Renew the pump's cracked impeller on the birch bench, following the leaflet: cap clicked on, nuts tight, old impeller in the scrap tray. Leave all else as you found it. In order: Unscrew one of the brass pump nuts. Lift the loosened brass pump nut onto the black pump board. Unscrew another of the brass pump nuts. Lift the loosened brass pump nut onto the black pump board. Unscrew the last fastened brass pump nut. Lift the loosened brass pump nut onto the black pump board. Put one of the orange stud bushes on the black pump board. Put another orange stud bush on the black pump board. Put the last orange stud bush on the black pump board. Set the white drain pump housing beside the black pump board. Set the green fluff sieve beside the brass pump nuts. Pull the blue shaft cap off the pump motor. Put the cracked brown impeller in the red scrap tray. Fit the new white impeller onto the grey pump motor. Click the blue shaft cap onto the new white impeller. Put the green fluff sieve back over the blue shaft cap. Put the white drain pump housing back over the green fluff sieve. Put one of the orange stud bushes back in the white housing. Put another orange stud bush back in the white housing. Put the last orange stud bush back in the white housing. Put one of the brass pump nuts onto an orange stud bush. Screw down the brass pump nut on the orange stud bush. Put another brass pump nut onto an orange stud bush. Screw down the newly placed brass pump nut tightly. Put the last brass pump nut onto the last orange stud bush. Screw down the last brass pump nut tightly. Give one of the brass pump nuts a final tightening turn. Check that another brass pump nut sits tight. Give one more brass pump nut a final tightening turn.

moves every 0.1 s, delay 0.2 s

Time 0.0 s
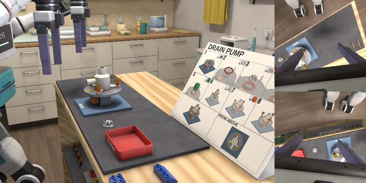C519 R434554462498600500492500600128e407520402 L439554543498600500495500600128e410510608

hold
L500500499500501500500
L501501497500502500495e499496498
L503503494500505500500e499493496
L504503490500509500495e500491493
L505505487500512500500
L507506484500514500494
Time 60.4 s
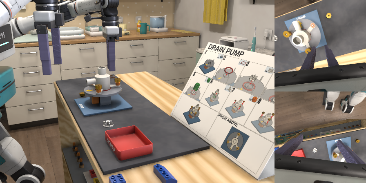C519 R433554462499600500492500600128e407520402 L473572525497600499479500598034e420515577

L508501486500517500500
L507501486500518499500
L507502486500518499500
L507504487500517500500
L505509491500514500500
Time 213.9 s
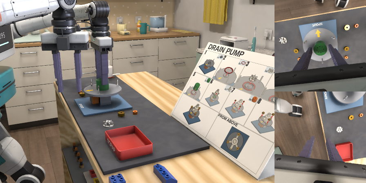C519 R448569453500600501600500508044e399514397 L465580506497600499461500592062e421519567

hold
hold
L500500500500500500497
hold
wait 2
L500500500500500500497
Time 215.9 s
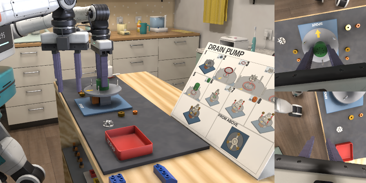C519 R448569453500600501600500508044e399514397 L465582506498600499461500592049e421520568

L500489500
L500486500
L500482500
L500479500
L498480504
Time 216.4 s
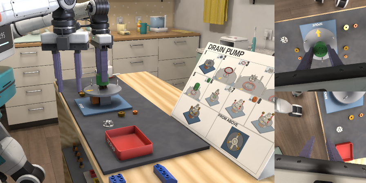C519 R448569453500600501600500508044e399514397 L465576506498600499461500592049e421518567

L496483509
L494488515e498490518
L493495520
L492501522
L492503522
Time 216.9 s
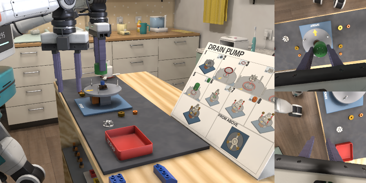C519 R448569453500600501600500508044e399513397 L463567511498600499461500592049e419513570

L491503521
L490503521
L490503521
L491503521
L491503521
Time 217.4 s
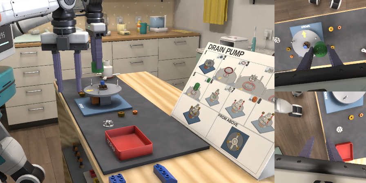C519 R448569453500600502600500508044e399513397 L458569523498600499461500592049e419512586

L490503522
L490504522
L491507521
L493511518
L494516515e494505516
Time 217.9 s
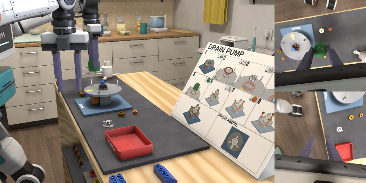C519 R448569453500600502600500508044e399513397 L453571535498600499461500592049e415514599

L495520510
L497521505
L499523502
L500524501
L500524500
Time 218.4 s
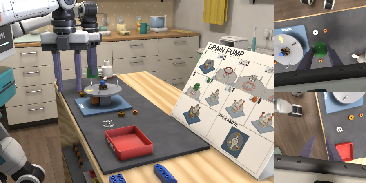C519 R448569453500600501600500508044e399514397 L451581541498600499461500592049e413517607

L501523500
L501520500
L500518500
L499515499
L500512499
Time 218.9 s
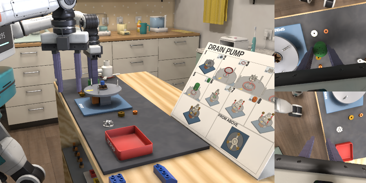C519 R448569453500600501600500508044e399514397 L451594541497600500461499592049e414524608

L500508500
L500505500
L500503500
hold
hold
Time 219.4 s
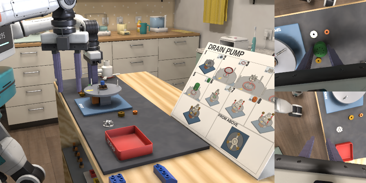C519 R448569453500600501600500508044e399514397 L451599541498600499461500592049e415527608

hold
L500500500500500500512
hold
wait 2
L500499500
L501497500500499500500
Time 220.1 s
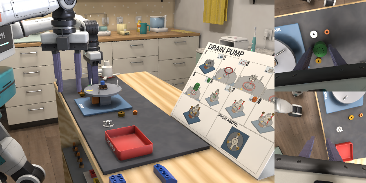C519 R448569453500600501600500508044e399514397 L451599541498600499461500592061e415527608

L501494500
L500491500500499500500
L499486500500498500500
L500481499500497500500
L501479498500495500503
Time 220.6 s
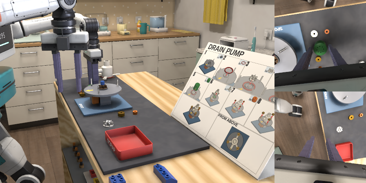C519 R448569453500600501600500508044e399514397 L451596541498600499459500591061e415526608

L502478496500493500500e499486495
L503479494500489500497
L505482491500486500497
L506484488500484500500
L506484488500483500497
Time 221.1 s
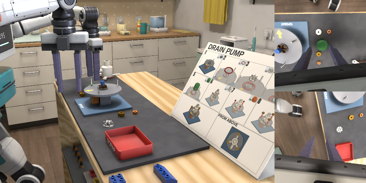C519 R448569453500600501600500508044e399514397 L452584539498600499446500584063e414519606

L506485488500483500500
L506486487500483500497
L506487485500483500500
L507490483500483500500
L508492481500483499500
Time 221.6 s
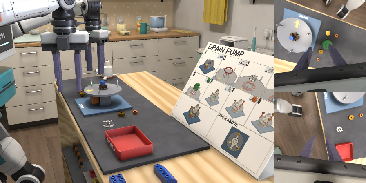C519 R448569453500600501600500508044e399514397 L457576531498600498422499562061e416515598

L509495480500483499500
L509497478500483500497
L509499477500483500500
L509500476500484499500
L509500476499484499500
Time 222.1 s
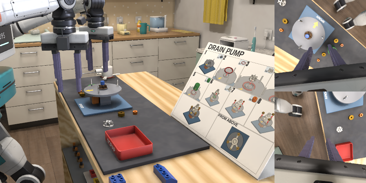C519 R448569453500600501600500508044e399514397 L462572520498600498406499533058e418512585

L509500476499484499497
L509502477500484500500
L507508482500487500497
L504515491500492499500
L502517498500496499497
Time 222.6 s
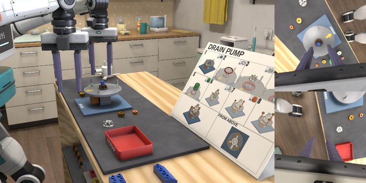C519 R448569453500600501600500508044e399514397 L468573507499600498400499502049e419513569

L501515501499498499500
L501511501499499500497
L500508500500499500500
L499505499500500500497
L499501500500500500500
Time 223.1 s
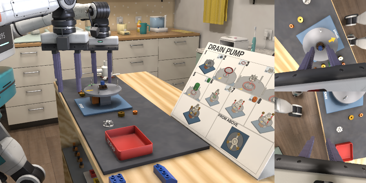C519 R448569453500600501600500508044e399514397 L469581507500600497400500496043e420517567

L500500500500500500497
hold
L500500500500500500497
hold
L500500500500500500497
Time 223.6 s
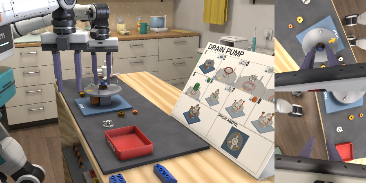C519 R448569453500600501600500508044e399514397 L469582506500600498400500496034e421517567

L500500500500500500466
hold
hold
hold
hold
hold
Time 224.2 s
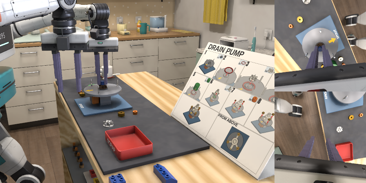C519 R448569453500600501600500508044e399514397 L469582506500600498400500495015e421517568

L500499500
L500498500
hold
hold
L500496500
L500495500
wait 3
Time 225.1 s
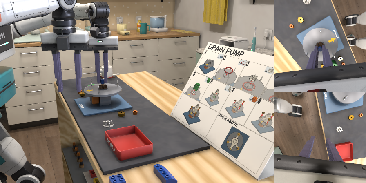C519 R448569453500600501600500508044e399514397 L469580506500600497400500495015e420517567

hold
L500498500
L500495500
L500490500
L499485502
L499483508
L498483515
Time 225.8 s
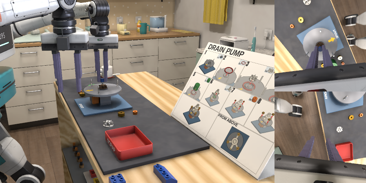C519 R448569453500600501600500508044e399514397 L469578506500600497400500495015e420516567

L497489524e497489524
L496495530
L496499532
L496500532
L496499532
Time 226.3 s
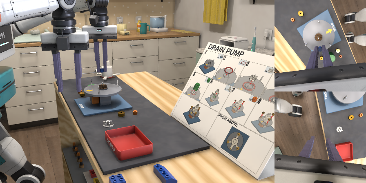C519 R448569453500600501600500508044e399514397 L467571516500600497400500495015e419511577

L496499532
R501500502500499500500 L496500532
R502500504 L496501532
R502500509500499500500 L496500532
R503501513500498500500 L495499532
